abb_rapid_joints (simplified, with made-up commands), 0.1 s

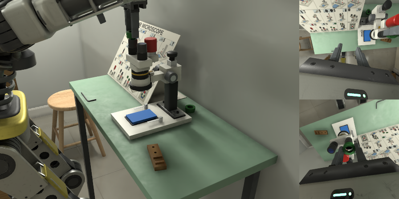R joints 112 29 -88 110 111 -95 -99, 361 -70 300, 1 -1 -100, -2 100 -1, 35. L joints 118 36 -81 134 -77 91 -92, 307 80 323, 34 -7 -94, -21 -98 0, 42. Torso joints 404. Base. Camera 78 -847 484, 36 82 -44, 92 -40 -1
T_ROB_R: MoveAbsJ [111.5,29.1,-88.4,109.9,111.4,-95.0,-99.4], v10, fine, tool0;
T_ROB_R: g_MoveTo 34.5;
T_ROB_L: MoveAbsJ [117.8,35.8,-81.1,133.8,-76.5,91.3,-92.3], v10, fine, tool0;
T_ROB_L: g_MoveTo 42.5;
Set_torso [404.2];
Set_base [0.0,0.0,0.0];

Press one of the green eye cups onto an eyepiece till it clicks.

T_ROB_R: MoveAbsJ [111.4,29.2,-88.4,109.9,111.3,-95.0,-99.4], v10, fine, tool0;
T_ROB_R: g_MoveTo 24.1;
Set_base [-0.2,0.0,0.0];
